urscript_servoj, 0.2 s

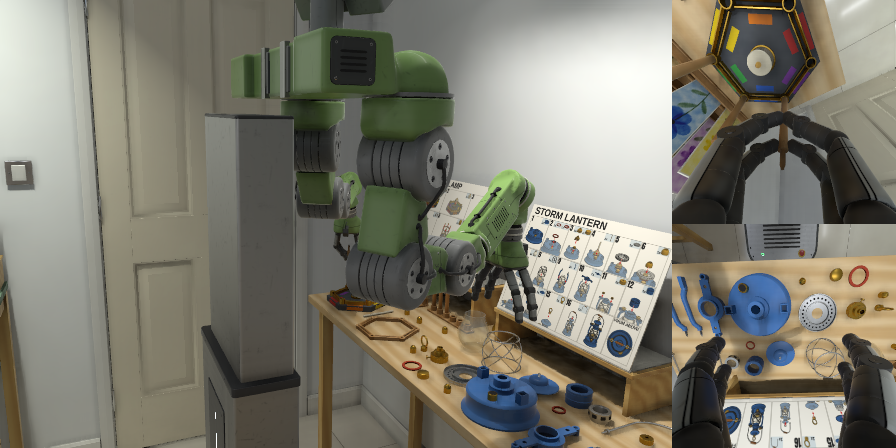R joints -28 -12 81 46 66 -155 4, 459 5 1015, 0 0 -100, 0 100 0, 126, tips 18 -74 147, 18 74 147, -18 74 147, -18 -74 147. L joints 58 40 28 29 30 -98 -59, 423 750 950, 13 22 -97, -86 51 0, 0, tips 18 4 146, 18 -7 146, -18 -12 146, -18 11 146. Torso joints 771. Base. Camera -345 -928 1431, 39 90 -20, 92 -39 2
servoj([-0.4891, -0.2019, 1.4209, 0.7997, 1.1598, -2.7129, 0.0779]) # right
rq_move(0) # right
set_thumb([0.018, -0.074, 0.147]) # right
set_index([0.018, 0.074, 0.147]) # right
set_middle([-0.018, 0.074, 0.147]) # right
set_ring([-0.018, -0.074, 0.147]) # right
servoj([1.0143, 0.6932, 0.4805, 0.5122, 0.5198, -1.7128, -1.0217]) # left
rq_move(255) # left
set_thumb([0.018, 0.004, 0.146]) # left
set_index([0.018, -0.007, 0.146]) # left
set_middle([-0.018, -0.012, 0.146]) # left
set_ring([-0.018, 0.011, 0.146]) # left
set_torso([0.771])
set_base([0.000, 0.000, 0.0000])

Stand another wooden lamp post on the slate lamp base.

servoj([1.0136, 0.6944, 0.4684, 0.5107, 0.5116, -1.6958, -1.0287]) # left
set_thumb([0.018, -0.006, 0.141]) # left
set_index([0.018, 0.009, 0.138]) # left
set_middle([-0.018, 0.004, 0.139]) # left
set_ring([-0.018, -0.005, 0.138]) # left
set_base([0.000, 0.000, -0.0001])
